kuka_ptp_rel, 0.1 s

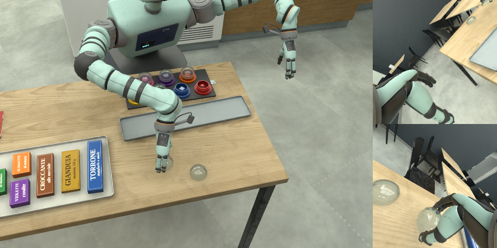R joints 125 57 -100 77 -134 92 -117, 727 -237 848, 0 0 -100, 76 -65 0, 53, tips 12 5 104, 18 70 105, 3 71 105. L joints 117 100 -80 105 117 -72 40, 598 339 930, 0 0 -100, -97 26 0, 72, tips 13 3 104, 17 -81 106, 4 -81 106. Torso joints 73. Base. Camera 1335 -523 1822, -56 33 -76, 48 88 3

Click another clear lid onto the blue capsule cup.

R: PTP_REL {A1 2.34, A2 0.74, A3 -0.31, A4 3.45, A5 -0.05, A6 2.61, A7 0.88}
R: GRIP(38.0)
L: GRIP(72.3)
